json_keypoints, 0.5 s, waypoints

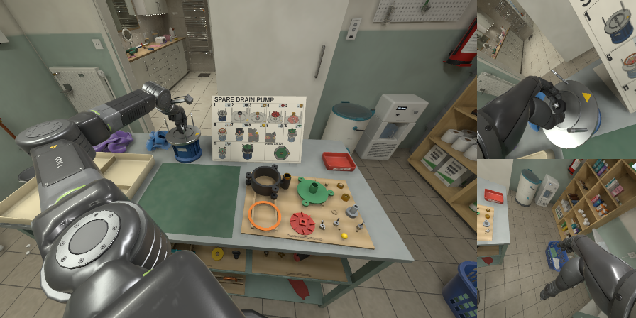R 375 -332 449, 0 0 -100, 100 0 0, 96, tips 15 -12 123, 21 106 124, 4 106 125, -13 107 122, -28 104 102. L 363 737 153, 1 0 -100, -71 -70 -1, 26, tips 14 -26 124, 23 -67 125, 6 -68 125, -10 -43 55, -22 -42 51. Base. Head 45 40. Camera 61 61 565, 53 54 -66, 71 -71 -2
{"right": {"points": [375.0, -332.6, 568.7, 317.2, -332.4, 448.6, 433.2, -332.3, 448.9], "thumb": [14.9, -11.9, 123.1], "index": [21.1, 105.6, 124.2], "middle": [3.9, 106.3, 125.3], "ring": [-12.5, 106.7, 121.6], "little": [-28.2, 104.4, 102.2]}, "left": {"points": [362.4, 736.8, 272.9, 347.1, 720.9, 152.7, 379.9, 753.4, 153.1], "thumb": [13.9, -26.3, 124.0], "index": [23.4, -67.0, 125.0], "middle": [5.7, -68.1, 125.0], "ring": [-10.4, -43.4, 55.5], "little": [-22.0, -41.7, 50.6]}, "base": [0.0, 0.0, 0.000], "head": [0.787, 0.699]}

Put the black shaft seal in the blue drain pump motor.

{"right": {"points": [375.4, -332.0, 568.8, 317.6, -331.8, 448.7, 433.6, -331.7, 448.9]}, "left": {"points": [362.2, 736.7, 259.3, 351.9, 725.9, 139.2, 374.5, 748.2, 139.5], "thumb": [15.5, -45.4, 118.2], "index": [22.8, -56.9, 122.4], "middle": [6.2, -58.8, 121.9], "ring": [-10.7, -43.7, 55.2], "little": [-21.6, -41.7, 50.6]}, "base": [-0.1, 0.1, 0.000]}
